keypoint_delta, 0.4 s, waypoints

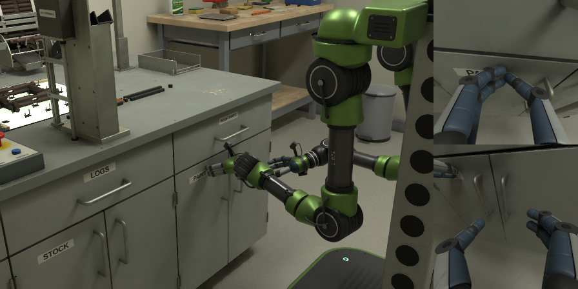R 195 778 1665, -89 34 30, 32 0 95, 71, tips 0 -45 145, 12 44 147, -12 44 147. L -20 732 1577, -71 40 58, 63 0 78, 0, tips 0 5 146, 12 -9 147, -12 -7 147. Camera 1310, 0 38 93, 100 0 0

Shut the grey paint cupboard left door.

R500500500t500500500i500500500m500500500 L495502505500495506495495499t500476484i500520490m500521489
